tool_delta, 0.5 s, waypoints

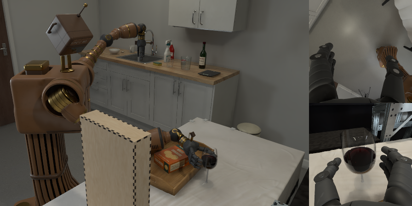R 283 738 1144, 63 17 -76, -77 0 -64, 101, tips 0 -60 146, 23 59 147, 0 58 147, -23 58 147. L -100 438 2217, 0 100 0, 9 0 -100, 126, tips 0 76 145, 23 -74 147, 0 -74 147, -23 -74 147. Camera 1618, 1 36 93, 100 -3 0

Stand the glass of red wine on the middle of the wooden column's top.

R500499514501500500501t500501500i500498499m500500500r500500500 L499499500
